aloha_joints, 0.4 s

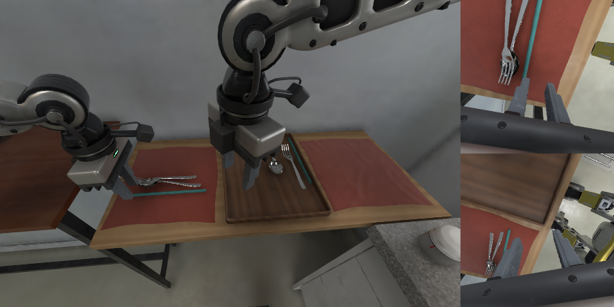R joints 128 23 -110 119 -59 70 -36, 315 -38 155, -1 3 -100, -86 -51 -1, 48. L joints 107 57 -108 125 -84 80 -24, 356 200 72, 0 -4 -100, -100 1 0, 25. Torso joints 431. Base. Head -5 45. Camera 121 -7 396, 71 -6 -71, -9 -100 0
[1.865, 0.989, -1.886, 2.179, -1.462, 1.390, -0.422, 0.23, 2.236, 0.393, -1.916, 2.070, -1.025, 1.223, -0.635, 0.44, 0.431, 0.000, 0.000, 0.000, -0.088, 0.785]

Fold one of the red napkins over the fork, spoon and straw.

[1.874, 1.105, -1.893, 2.231, -1.473, 1.409, -0.481, 0.26, 2.189, 0.281, -2.013, 2.069, -1.108, 1.036, -0.341, 0.37, 0.431, 0.000, 0.000, 0.000, -0.088, 0.785]
